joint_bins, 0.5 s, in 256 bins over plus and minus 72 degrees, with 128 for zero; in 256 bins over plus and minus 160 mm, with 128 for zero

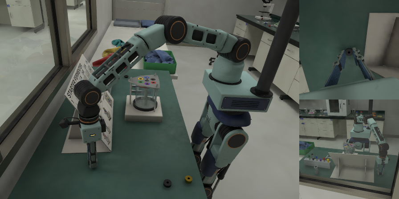R joints -27 70 9 55 -10 56 15, 595 332 26, 0 0 -100, 35 -94 0, 27. Torso joints 458. Base. Camera 451 933 642, -7 -86 -50, -100 4 8

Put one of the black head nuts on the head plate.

128 123 128 130 128 131 128 0 128 128 128 128
